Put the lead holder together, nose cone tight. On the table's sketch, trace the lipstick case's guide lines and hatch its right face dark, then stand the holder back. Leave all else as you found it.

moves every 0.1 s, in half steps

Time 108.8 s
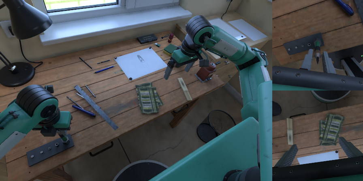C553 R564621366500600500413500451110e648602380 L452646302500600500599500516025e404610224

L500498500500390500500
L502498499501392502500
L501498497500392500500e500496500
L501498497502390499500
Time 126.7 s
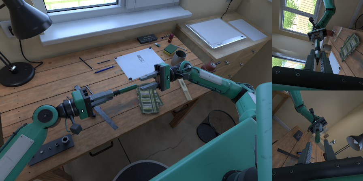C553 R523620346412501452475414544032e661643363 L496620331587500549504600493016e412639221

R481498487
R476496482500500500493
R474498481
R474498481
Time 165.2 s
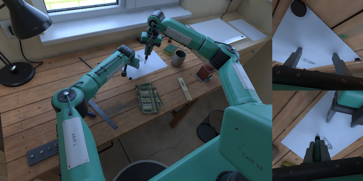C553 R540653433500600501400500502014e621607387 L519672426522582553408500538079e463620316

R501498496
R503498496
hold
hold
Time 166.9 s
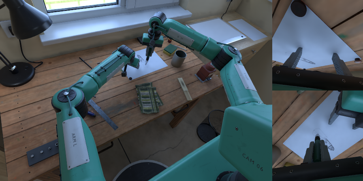C553 R542653430500600501400500502014e624607386 L519672426522582552408500538079e463620316

R503502494
R503502492
hold
R501500492
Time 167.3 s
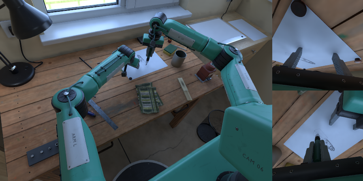C553 R543653430500600501400500502014e625607386 L519672426522582552408500538079e463620316

R503500492
hold
hold
hold
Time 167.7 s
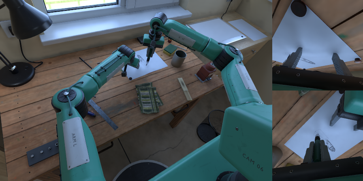C553 R543653429500600501400500502014e625607386 L519672426522582552408500538079e463620316

hold
hold
hold
hold
R501502496
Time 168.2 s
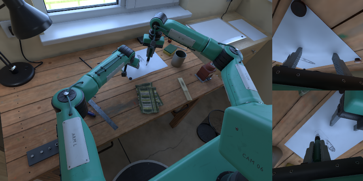C553 R543653429500600501400500502014e625607386 L519672426522582552408500538079e463620316

R501502494
R503502494
R503502492
R503502492
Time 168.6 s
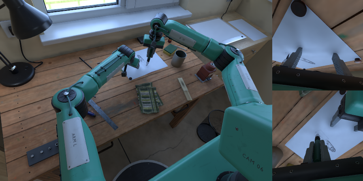C553 R544653428500600501400500502014e626607386 L519672426522582552408500538079e463620316

R503502492
R503502492
R503502492
R503502492
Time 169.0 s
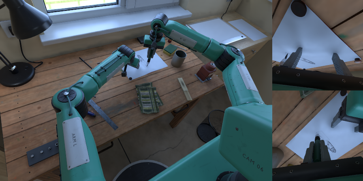C553 R544653427500600501400500502014e627608386 L519672426522582552408500538079e463620316

R503502492
R503502494
R503502494
hold
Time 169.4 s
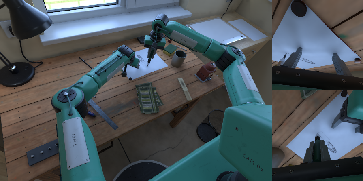C553 R545653426500600501400500502014e628608386 L519672426522582552408500538079e463620316

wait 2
R498502498
hold
R498502498
R496502497
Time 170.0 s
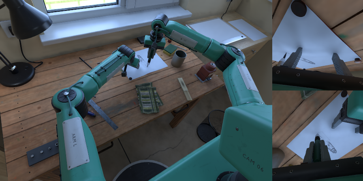C553 R544653426500600501400500502014e628608386 L519672426522582552408500539079e463620316

R494502497
R494502497
R494502497
R494502497
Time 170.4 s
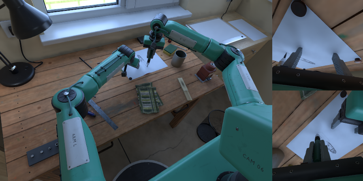C553 R544653426501600501400501502014e627608386 L519672426522582552408500538079e463620316

R492502497
R492502497
R494502497
R494502497
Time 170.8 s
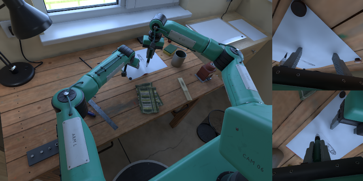C553 R543653426501600501400501502014e626607386 L519672426522582552408500538079e463620316

R492502497
hold
R494502497
hold
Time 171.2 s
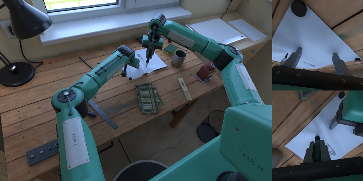C553 R542653426501600501400501502014e625607386 L519672426522582552408500538079e463620316

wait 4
R496500497
R498498498
R498494498
R500490498
R500488500
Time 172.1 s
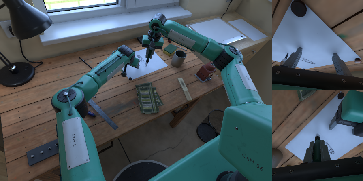C553 R542652426500600500400500502014e625607386 L519672426522582552408500538079e463620316

R500490500
R500490498
R500492498
R500494498
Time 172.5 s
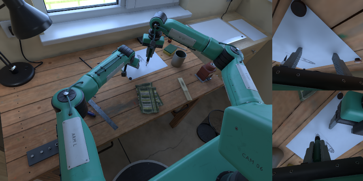C553 R542651426500600501400500502014e625607386 L519672426522582552408500538079e463620316

hold
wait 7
R498500500
hold
hold
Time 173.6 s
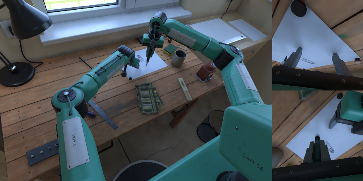C553 R542651426500600501400500502014e625607386 L519672426522582552408500538079e463620316

hold
R496498501
R491498507
R486500510
R484500514
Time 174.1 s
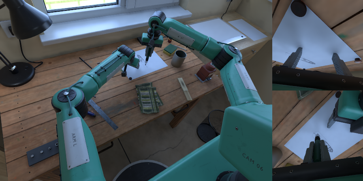C553 R540651427500600500400500502014e623606386 L519672426522582552408500538079e463620316

R483502516
R484502514
R484502514
R483500516
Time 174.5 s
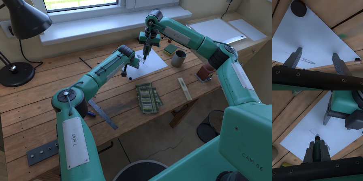C553 R537652431500600500400500502014e618606387 L519672426522582552408500538079e463620316

R485500516
R487500516
R488500512
R491500509
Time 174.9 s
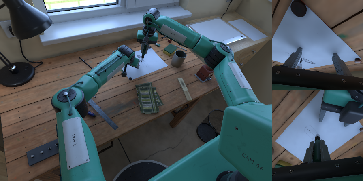C553 R534652435500600500400500502014e613606387 L519672426522582552408500538079e463620316

hold
hold
R498498498
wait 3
R500500498
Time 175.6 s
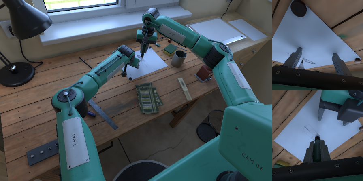C553 R534652436500600501400500502014e613606387 L519672426522582552408500538079e463620316

hold
R500502500
hold
R498502498
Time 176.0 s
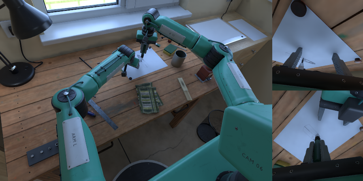C553 R534653436500600500400500502014e613606387 L519672426522582552408500538079e463620316

R498502498
hold
R498502500
R498502502
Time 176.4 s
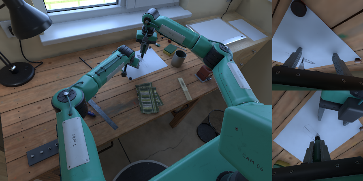C553 R534653436500600501400500502014e612606387 L519672426522582553408500538079e463620316

R498502502
R498502502
R498502502
R500502502
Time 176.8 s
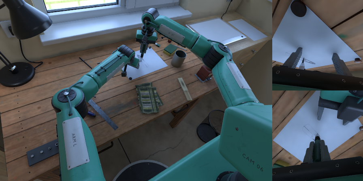C553 R533653436501600500400501502014e611606387 L519672426522582553408500538079e463620316

R500502502
R502502502
R502502502
R501502504
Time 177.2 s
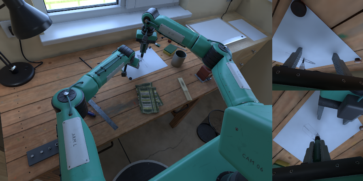C553 R533653437500600500400500502014e611606387 L519672426522582553408500538079e463620316

hold
R500502502
R502502502
R503502505
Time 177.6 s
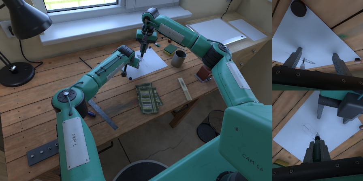C553 R534653438500600500400500502014e611606387 L519672426522582553408500538079e463620316

hold
R504502503
R504502503
R506502503
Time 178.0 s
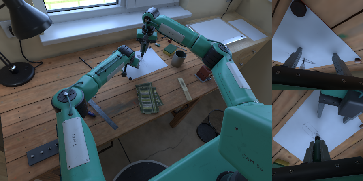C553 R534653438500600500400500502014e611606387 L519672426522582553408500538079e463620316

hold
hold
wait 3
R502500498
R502498498
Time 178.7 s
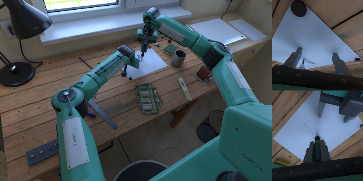C553 R534653438500600500400500502014e612606387 L519672426522582553408500538079e463620316

R500496498
R500494498
R496494497
R493496495
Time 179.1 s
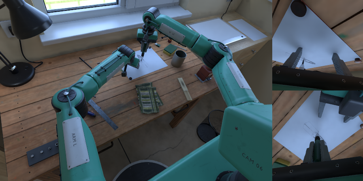C553 R534653438500600500400500502014e612606387 L519672426522582553408500538079e463620316

R491498493
R493498495
R497498495
R501500494
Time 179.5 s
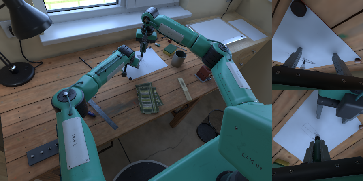C553 R533653437500600501400500502014e611606387 L519672426522582553408500538079e463620316

R503500494
R503500494
hold
hold
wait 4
